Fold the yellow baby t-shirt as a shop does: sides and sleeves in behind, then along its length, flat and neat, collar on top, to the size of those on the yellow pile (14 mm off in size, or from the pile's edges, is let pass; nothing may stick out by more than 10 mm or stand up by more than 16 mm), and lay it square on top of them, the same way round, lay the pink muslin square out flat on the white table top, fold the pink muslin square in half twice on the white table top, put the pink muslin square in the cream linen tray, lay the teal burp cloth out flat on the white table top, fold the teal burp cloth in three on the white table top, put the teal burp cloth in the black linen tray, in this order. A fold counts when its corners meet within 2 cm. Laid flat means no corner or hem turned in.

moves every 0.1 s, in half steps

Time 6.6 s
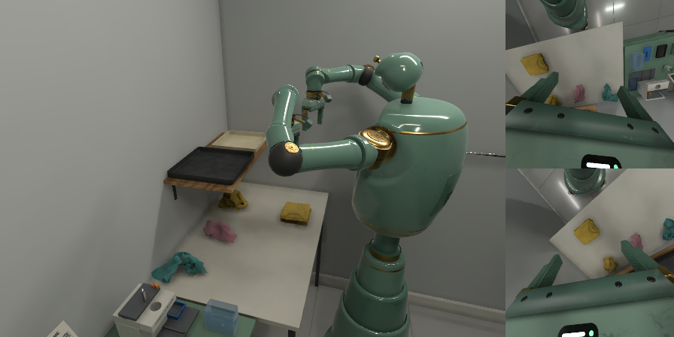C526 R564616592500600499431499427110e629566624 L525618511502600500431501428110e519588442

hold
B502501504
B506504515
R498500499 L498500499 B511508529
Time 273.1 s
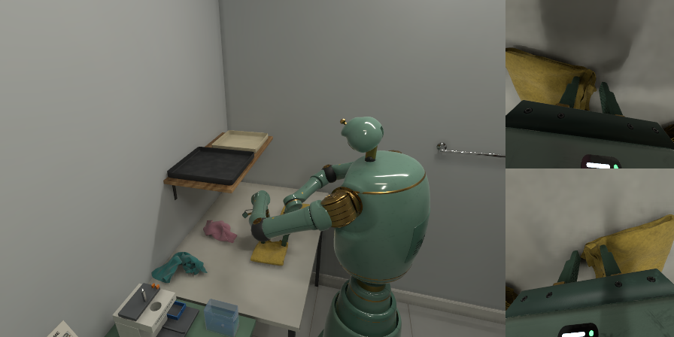C526 R531753559484598488470483406035e594686612 L507753564505598480534517593035e504690504

R499500494496500502495 L499502494496500500500
R500500496496500502494 L499502494494500501494
R500500496 L499502494
R499500494497500501497 L499502494496500502497
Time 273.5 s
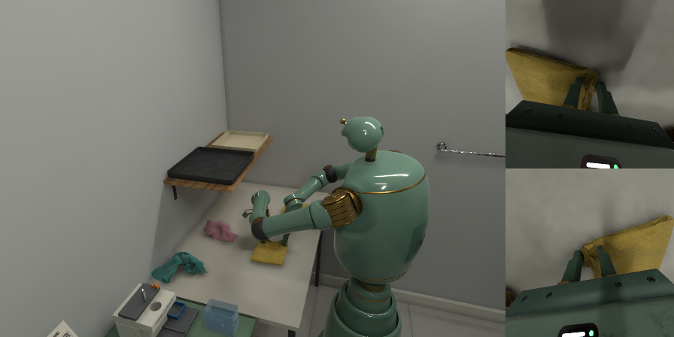C526 R531753558482597485470481407026e594687613 L507753564504597477533520592026e504690504

R499500494494500501500 L498502492494500501500
R498502496494500501497 L497502493494500501496
R498500496494500501500 L499502494494500501500
R498500496496498502496 L499502494493500503497
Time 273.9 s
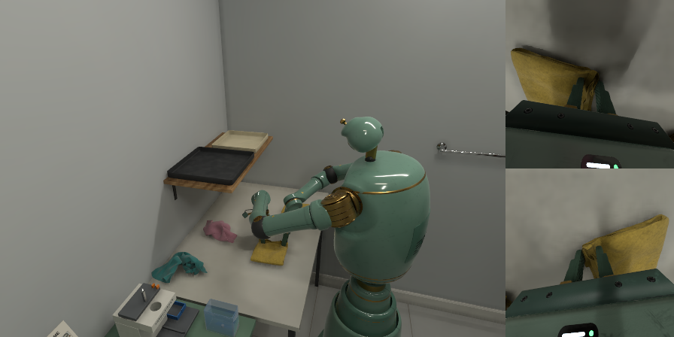C526 R531753557482597481470476407020e595688613 L507753563503596474533524591020e504689505

R500500496493498503500 L499502494493500503500
R500500496493500503496 L499502494492502502496
R499500494492500505500 L498502492491502503500
R497500493491500503496 L498500492491500503496
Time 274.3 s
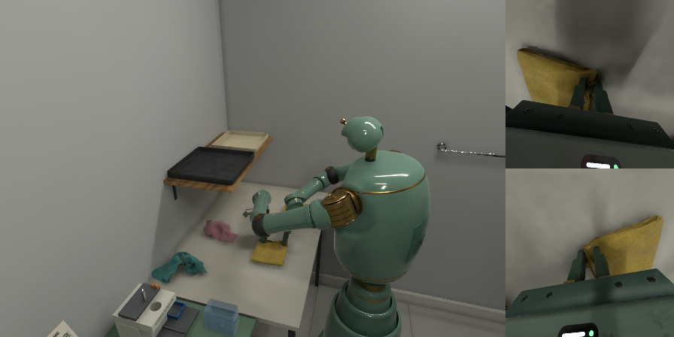C526 R531753557480595477471472408016e597690614 L507753562501595469534529590016e504688508

R499500494489498502500 L500502493488500504500
R500500496488498504497 L499502494488500504497
R500500496490500505500 L499502494491500503500
R499500494493500503495 L497500493493500503495
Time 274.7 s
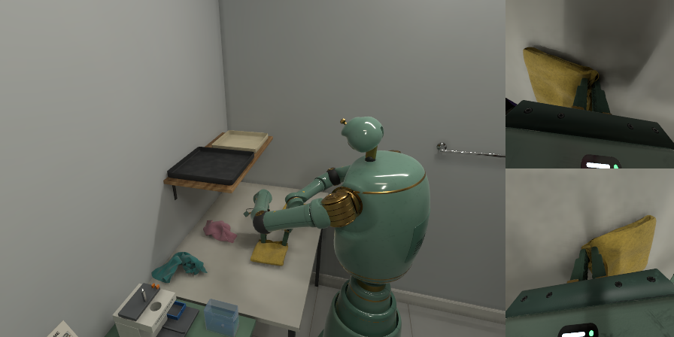C526 R531753556477592469473463411004e600692615 L506753561498592461532537587005e505687511

R497500493 L497500493496500500495
hold
L501502498500500500500
hold
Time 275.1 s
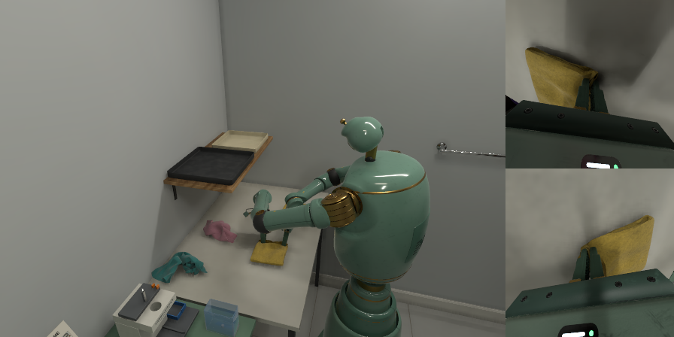C526 R530753555477592468473463411004e600693615 L506753561499592460533538587005e505687512

L499502497500500500490
hold
hold
R500498500501500498515
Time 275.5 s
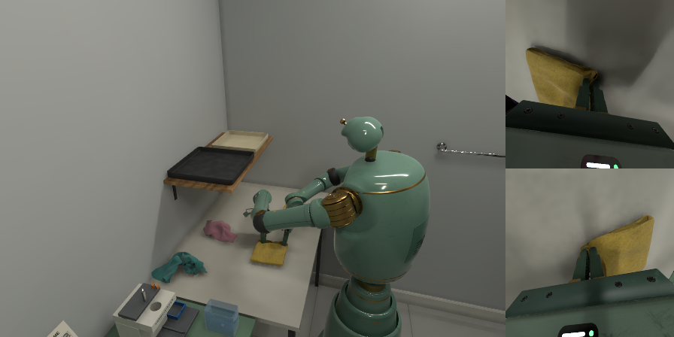C526 R530753555477592468473463411004e600693615 L506753560499592460533538586005e505687512

R502496501500500496508 L500502500501500498500
R501494503500500496500 L500500500499500497500
R501494506503500495504 L501500498498500496500
R501494506506500494500 L501502498498500496500
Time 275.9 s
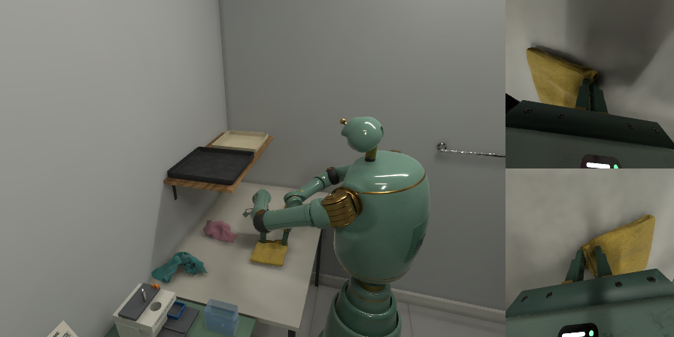C526 R530752556480593470472465411020e599691615 L506752560500591459533539586005e506687512

R503494507507500493509 L501502498500500496500
R503496509507500493500 L500500500500498496500
R504496512510500492508 L500500500499498494500
R505496510510498492500 L502500501499500494500
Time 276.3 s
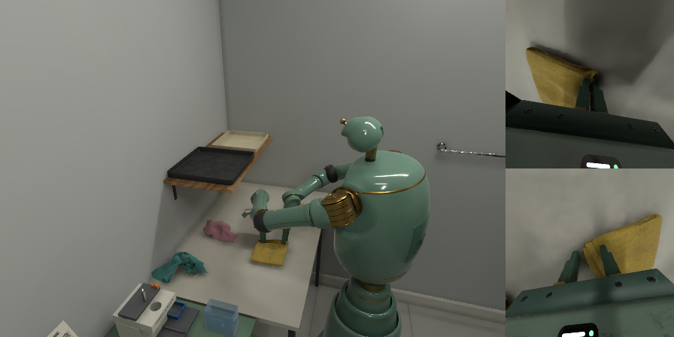C526 R531751558485596475470471409037e596688615 L506752560504591458534538586005e506687513

R505496508510498492508 L503502499499500494500
R503498507508500491500
R503498507508500491500 L500500500499500497500
R502498504507500493500 L500500500498500496500
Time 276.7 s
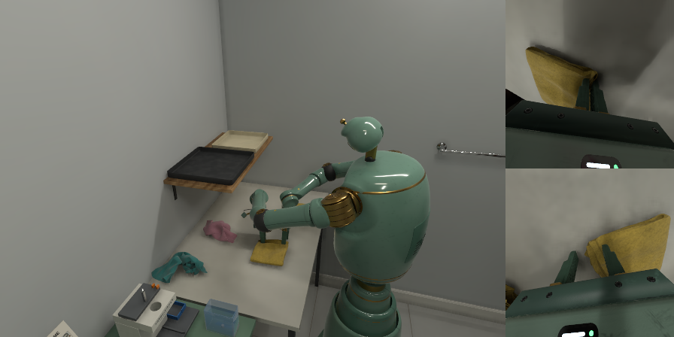C526 R532750559492598482469480407045e593684613 L506752561506590457535538586005e506687514

R502502501506500494500
R500504500504500493500 L501500498499500497500
R498504499504500493500
R498506499503500495500 L501500498501498498500
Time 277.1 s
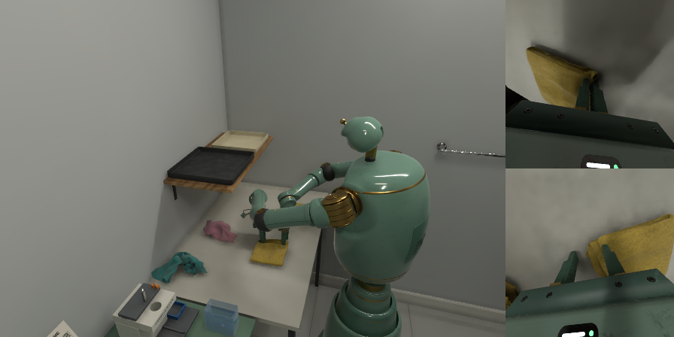C526 R532751560496599485468485406045e590683611 L506752561508590457535538585004e506687514

R501506498502500497500
R501504498502500497500
R501504498
R500502500501500498500
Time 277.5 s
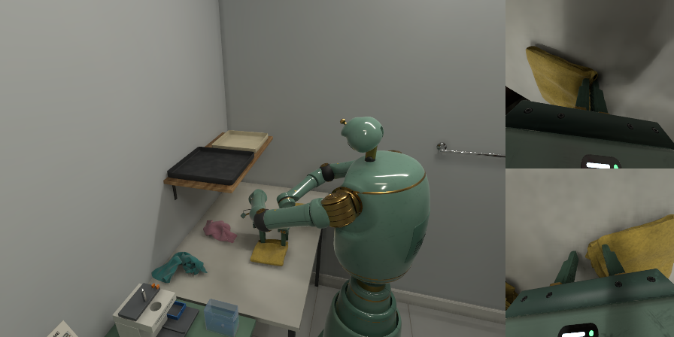C526 R532752559498599486468486406045e589683609 L506752560509590457535538586004e506687514

hold
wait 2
R500502500
R501504498
R501504498
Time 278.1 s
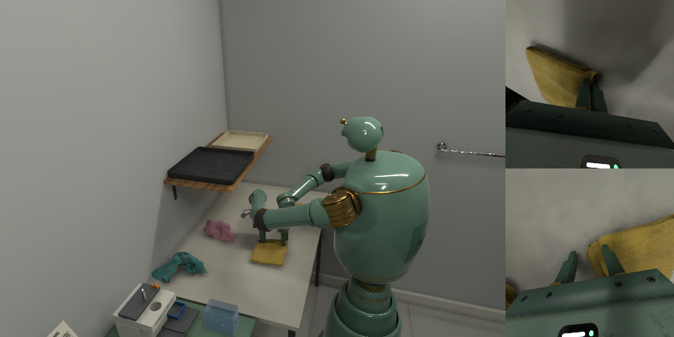C526 R532753559499599486468486406045e589683609 L506752560509590457535538586004e506687514

R501506498
R501506498
R500506500
hold
hold
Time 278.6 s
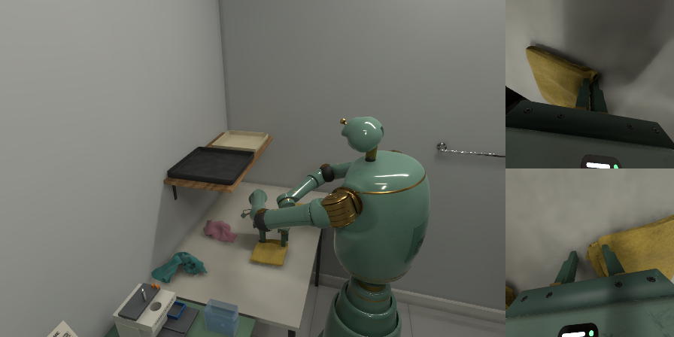C526 R532753559499599486468486406045e589683608 L506752560509590457535538586004e506687514

L500502500
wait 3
R499506497502498501497
R498506496500498500493
R499506494
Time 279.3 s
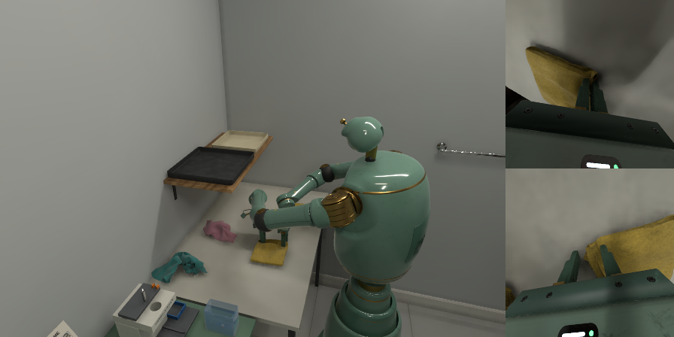C526 R531754559498599486469486406038e589683608 L506752560509590457535538586005e506687514

R500506496499500502496
R499506494499500502500
R499506497500500500495
R500506496500500500500
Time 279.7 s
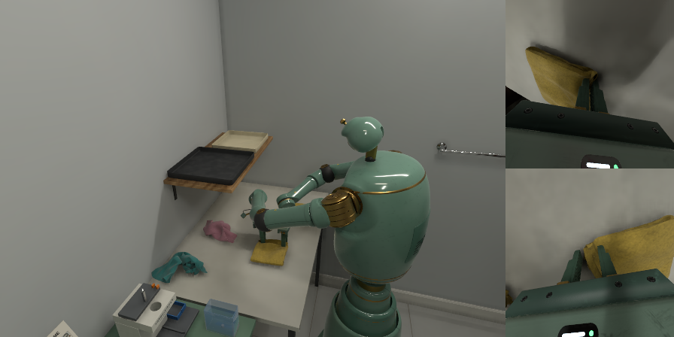C526 R531753558498599485469485406030e589684608 L506752560508590457535538586005e506687514

R500508496497500501497
R500508496
R500508496498500499496
R499508494497500501500
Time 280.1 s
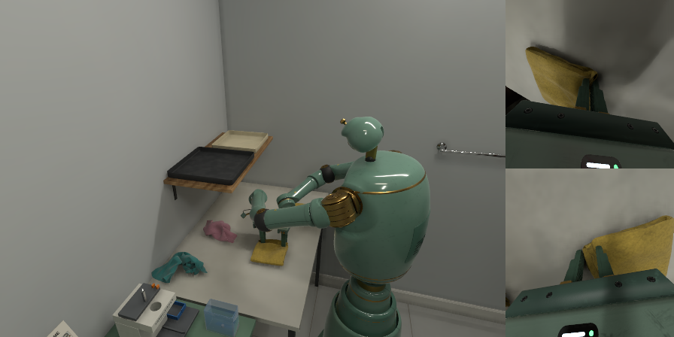C526 R531753557497598482469482407023e590684608 L506752560508590457535538586004e506687514

R500508496
hold
hold
R500506496497500501497
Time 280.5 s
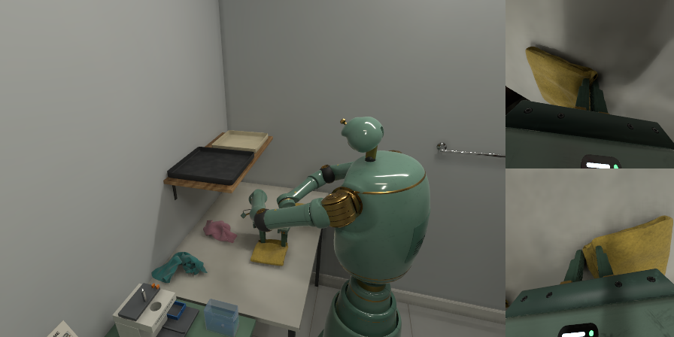C526 R531753557496598481469481407021e590685608 L506752560509590457535538586005e506687514

R499506494494500501492
R500508496492502502500
R499508497492502502497
R500506496491500503500
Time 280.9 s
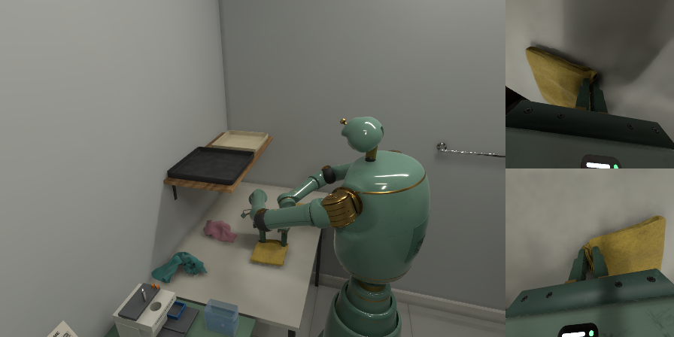C526 R530753556494597475469475408013e591686609 L506752560508590457535538586005e506687514

R499506497489500502497
R500506496486500503500
R500506496485500505497
R499506494487500506500
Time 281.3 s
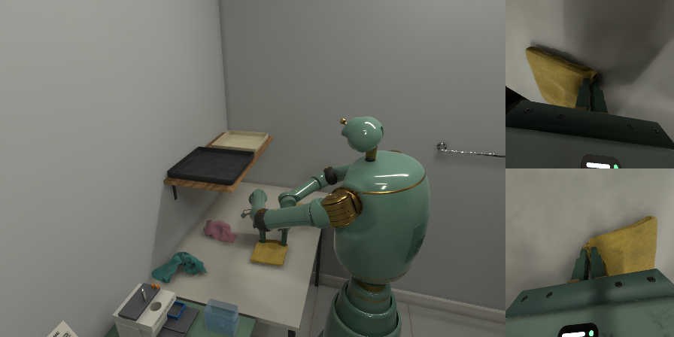C526 R530753555492594467470466411007e595689611 L506752561509590457535538586005e506687514

R499506494488500504500
R500504493
hold
R500504496498500499495
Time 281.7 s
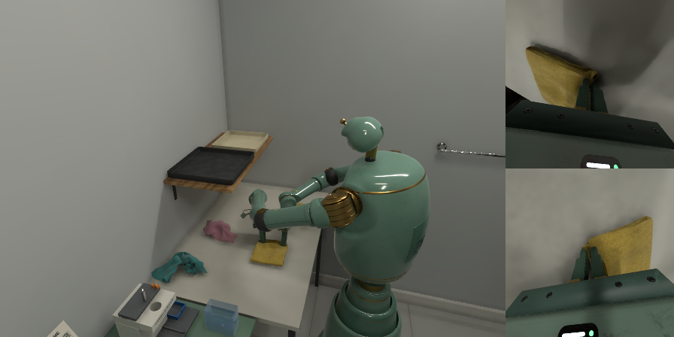C526 R530753555490592462471461413004e596691612 L506752560509590457535538586005e506687514

R500504496
hold
hold
hold
R501500498502500501500 L501498498
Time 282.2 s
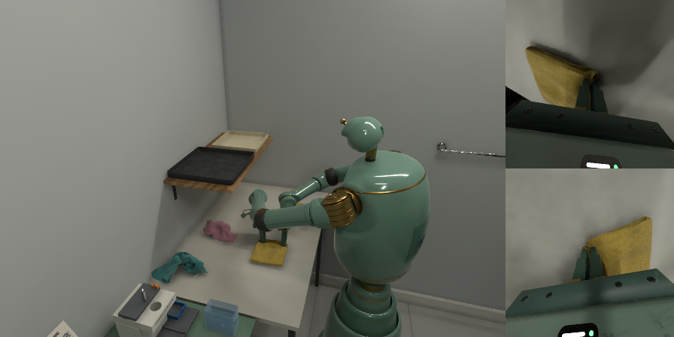C526 R530753555490592462471460413004e596691612 L506752560509590457535538586004e506687514

R502496497 L499494497503500499500
R500494496503500502500 L499492497
R499492497503502502500 L499490497503500502500
R499488497505502503500 L501486498503502502500
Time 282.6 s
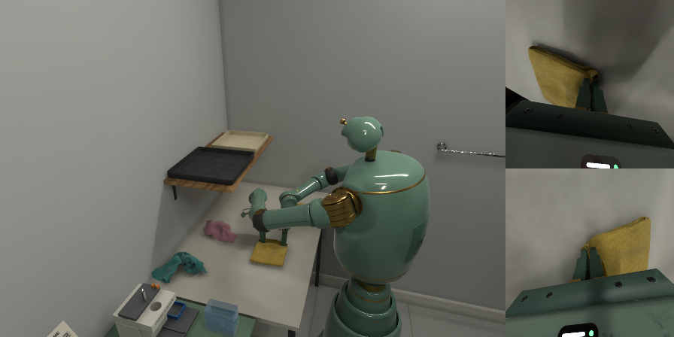C526 R530752554489593464470462412004e596690612 L506750560508591459535536587004e505686512

R501484498505500503500 L501484498503502502500
R499484497505500503500 L499484497503500502500
R499484497503500502500 L499486497503500502500
R500484496503500502500 L499486497503500502500
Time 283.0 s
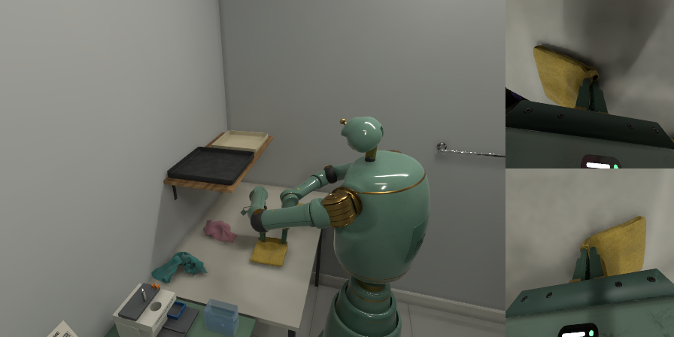C526 R530748554487593467471465411004e595688613 L506747560506592461534535587004e503684510

R500484496505502503500 L501484498503500502500
R500484496505502503500 L501484498503500502500
R501484498503500502500 L501486498504500500500
R501486498503500502500 L499488497504500500500
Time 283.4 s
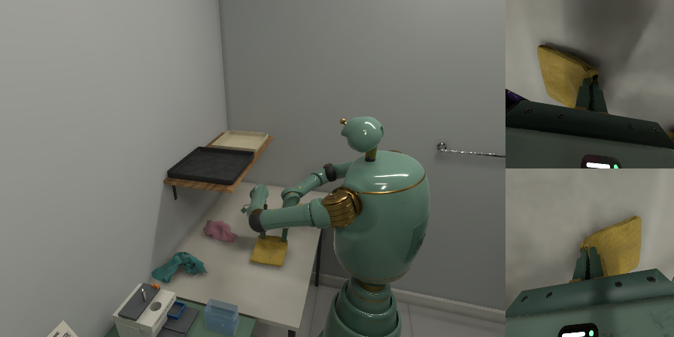C526 R530745553485594470471467410004e594686614 L506744559505593464534532588004e501683508

R500490500503500502500 L499488497503500502500
R501492498503500502500 L501490498
R501492498 L501492498
Re499504497
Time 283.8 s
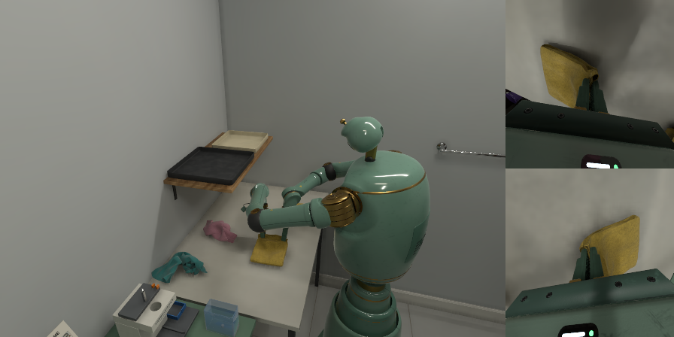C526 R529743553483595472471468410004e594684614 L506742559504594465534532589004e500682506

L500498500502502501500
hold
L500500500500500500500
hold
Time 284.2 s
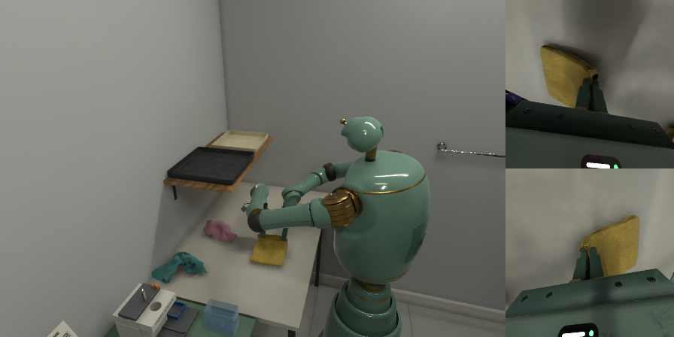C526 R530743553483595472471468410004e594685614 L506743559504594465534531589004e500682506

hold
R499492494504500500500 L500492496504500500500
R499486490508500503500 L499486490508500503500
R498480484511500502500 L498480484509500504500
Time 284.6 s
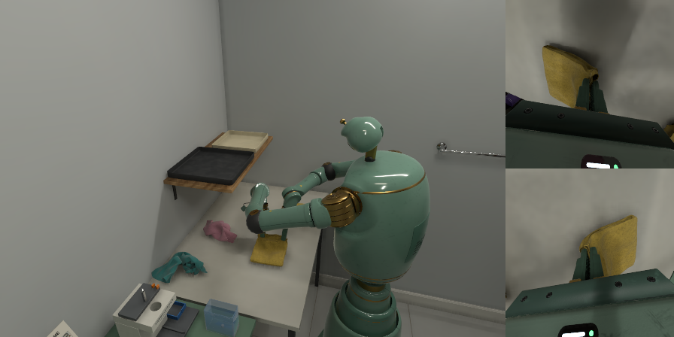C526 R529742552483595475471470409004e593683613 L505741558503595468534529590004e499681504

R498478484511502502500 L498478484511500502500
R496476483512502503500 L498476484511500502500
R498474482514502504500 L498476482512500503500
R498472482514502504500 L498474482512500503500
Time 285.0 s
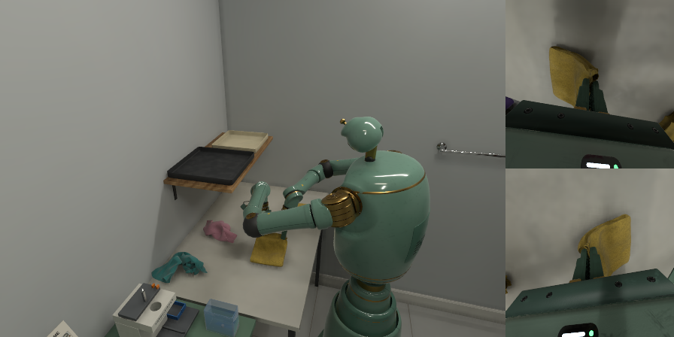C526 R528736548480597485470479407004e588678610 L505736554500597478533521592004e496679496

R499472483512500503500 L499474483512500503500
R500474486511500502500 L501474484511500505500
R500474488511502502500 L501474487509500504500
R503474488511502502500 L503474488509500501500
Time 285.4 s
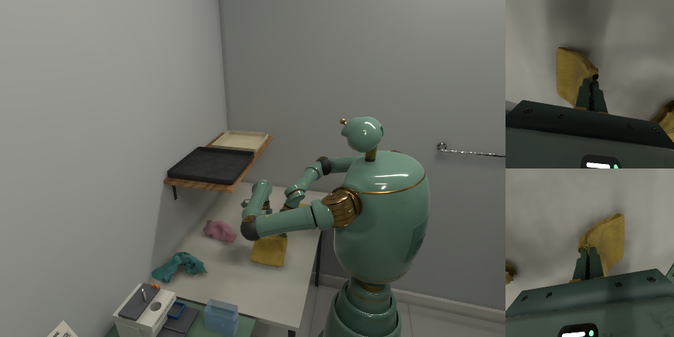C526 R528731545478597493470486406004e584672607 L505730551497599485533515593004e494677488

R504476491509500501500 L504476491510500499500
R504476491510500499500 L504476491508500498500
R505476489508500498500 L504476491507500500500
R507474490507500500500e488482485 L505476492507500500500
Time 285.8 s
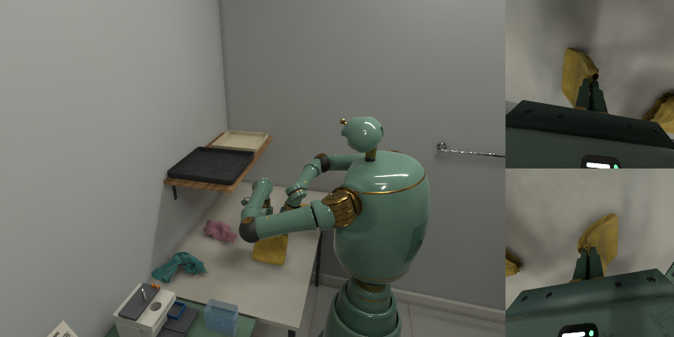C526 R529726543478598499470492405004e581667604 L505725549497600491533509594004e493675483

R507474493507502500500 L504476493508500498500
R507476493507502500500 L506474494508500498500
R507476493508500498500 L508476495507500500500
R506476494508500498500 L509478497507500500500
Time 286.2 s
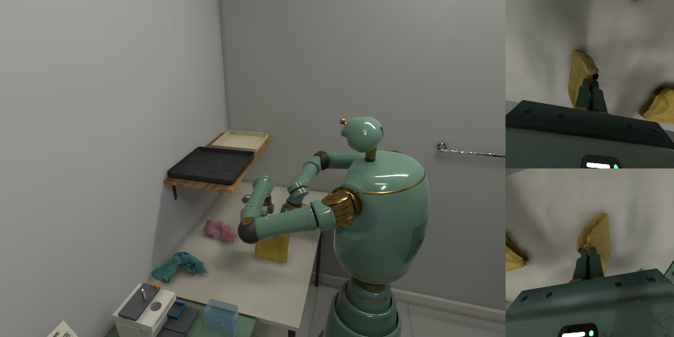C526 R530721542478598503469496405004e579663601 L506721548498600496533504594004e493673479

R507478497508500498500 L508478498508500498500
R509478501508502498500 L509476501508500498500
R511478505510502499500 L511478505508500498500
R514478511510500499500 L514478511509500497500
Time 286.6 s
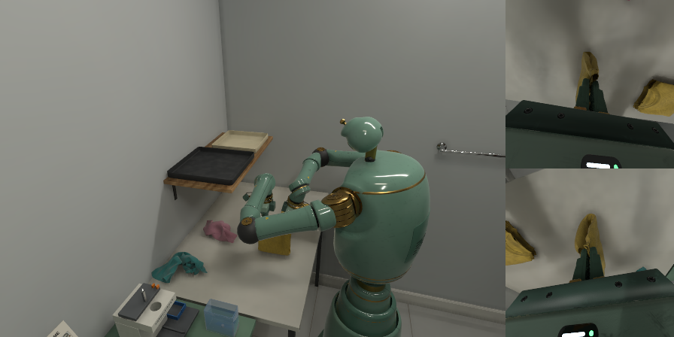C526 R532716542479597510468503405004e578657599 L509716548499600503533498594004e492671477

R516478515511500498500 L517478518509500497500
R519478519509502497500 L518478524511500498500
R519478522509502497500 L521478526511500498500
R519480526511502498500 L522478529511500498500
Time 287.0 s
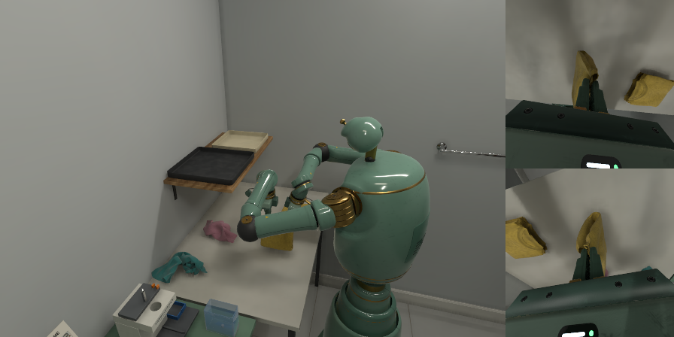C526 R536712546481597517467510406004e578651601 L513711553501599510532490594004e492671479

R519482529511502498500e505480510 L521480530511500498500
R519484526509500497500 L518484528509500497500
R516486527509500497500 L518488528508500498500
R516488527509502497500 L517488530508500498500e505510522
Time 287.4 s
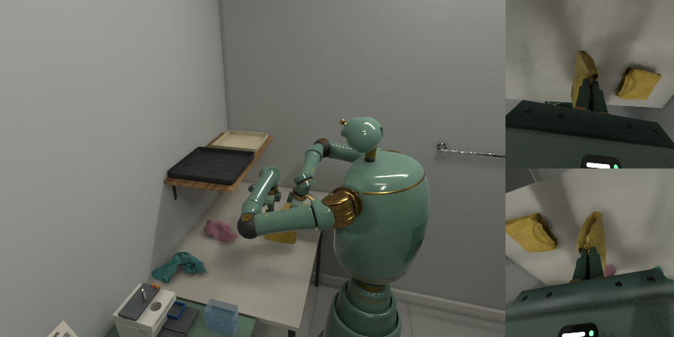C526 R539709552483596524467517407004e580647603 L516708560502599516532484593004e492671483

R518490528508502495500 L517490530508500495500
R517490532507500497500 L517490532508502495500
R518490535507500497500 L518492535508502495500
R519490536506502494500 L519492536508500495500
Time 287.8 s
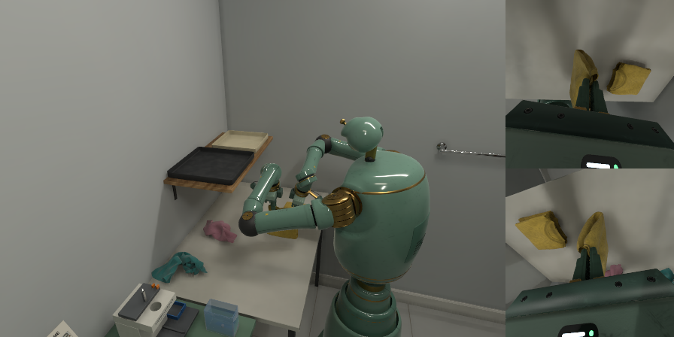C526 R543707559485595528467522408004e582643607 L520706567506598521532478592004e493672489

R518490538506502494500e513490520 L519492536508500495500
R520492539508502495500 L518492538508500495500
R520492539508502495500 L519492541508500495500
R518492538508502495500 L518490538507500497500
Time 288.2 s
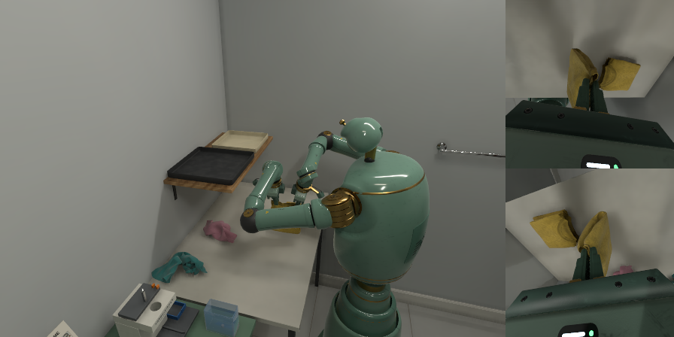C526 R547705568489594532467527410004e586640612 L524705575509596526531473591004e494674495

R517494537506500494500 L517492537507500497500
R517494537505500496500 L516494534507500497500
R516494534505502496500 L515496531507500497500
R514496530505502496500 L514494530505500496500
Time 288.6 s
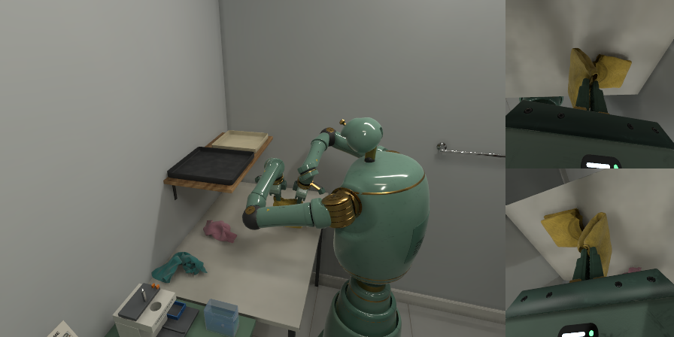C526 R550704575492593536467531411004e590638616 L527704583511595529531469590004e496674501

R513496525 L513494525504500498500
R510496521504500498500 L510494521504500498500
R508496517e507500507 L509496515504500498500
R505498508503500499500 L506498509
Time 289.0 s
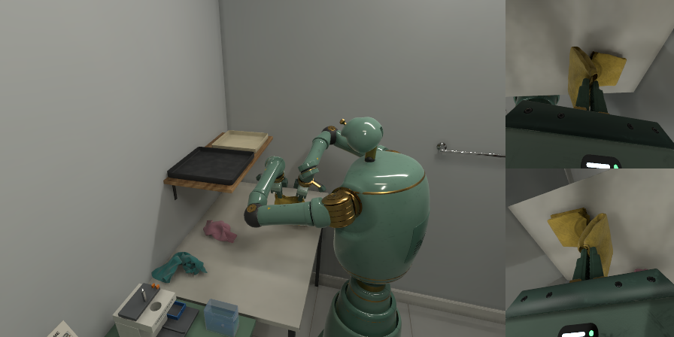C526 R552704579493593537467533412004e592637619 L529703586513594531531467589004e497675505

hold
hold
R500498500
hold
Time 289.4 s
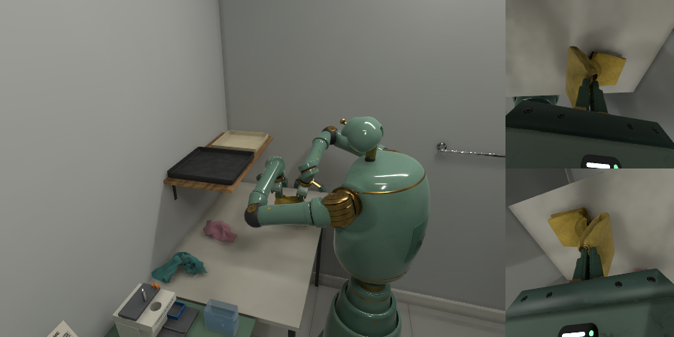C526 R552704580493592538467533412004e592637619 L529703587513594531530467589004e498675505

hold
hold
L500498500
hold
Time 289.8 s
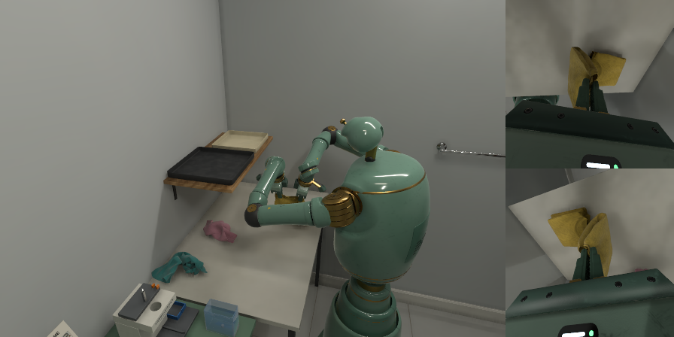C526 R552703580493592538467533412004e592637619 L529703587513594531530467589004e498675505

hold
hold
hold
hold
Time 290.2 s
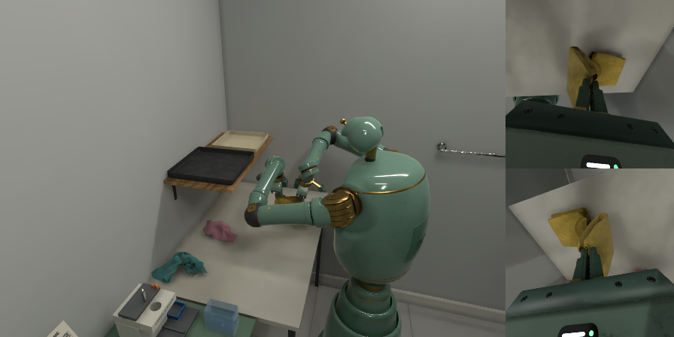C526 R552703580493592538467533412004e592637619 L529703587513594531530467589004e498675505

hold
hold
hold
hold
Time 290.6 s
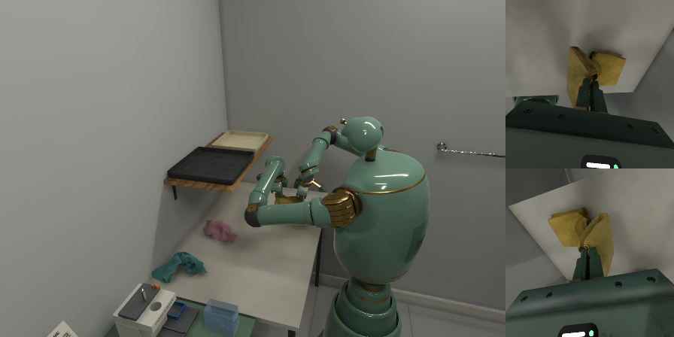C526 R552703580493592538467533412004e592637619 L529703587513594531530467589004e498675505

hold
hold
hold
hold
hold
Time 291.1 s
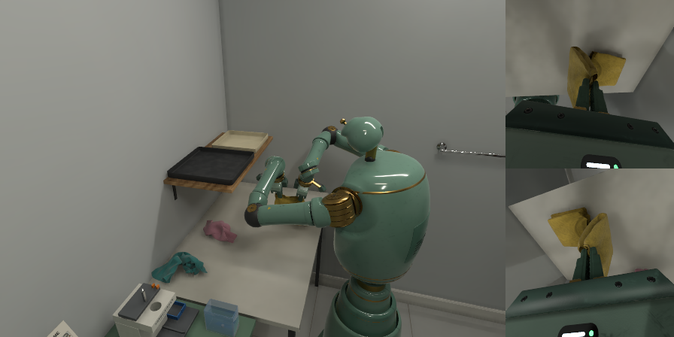C526 R552703580493592538467533412004e592637619 L529703587513594531530467589004e498675505

hold
hold
hold
hold
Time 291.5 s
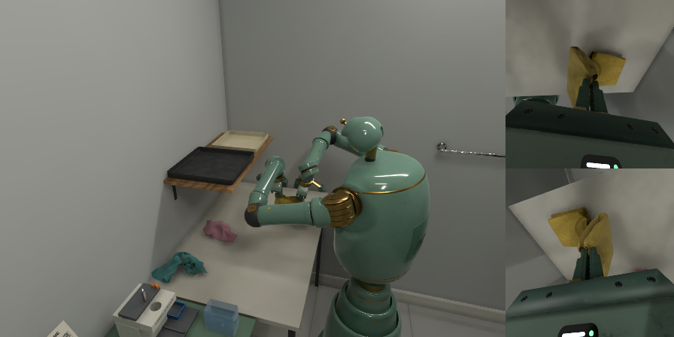C526 R552703580493592538467533412004e592637619 L529703587513594531530467589004e498675505

hold
hold
R505498510 L505498510
R509498523503500499500 L509498523503500499500
R513500532504502498500 L513500532
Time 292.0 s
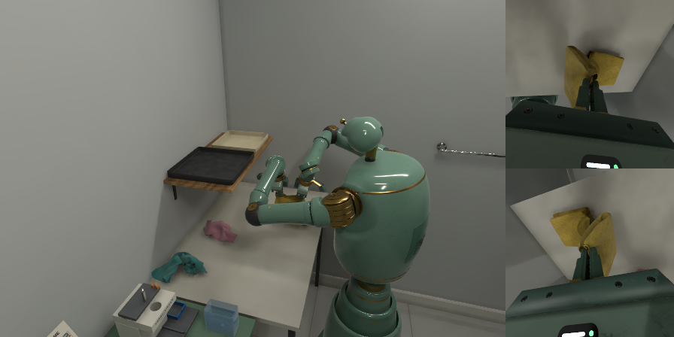C526 R553703583493592538467534412004e594636621 L530703590513594531530466589004e498675508

R513500535 L513500535504500498500
R514498538504500498500 L516500539e519512534
R516498541504500498500 L516500541505500496500
R517498544504502498500 L518498545
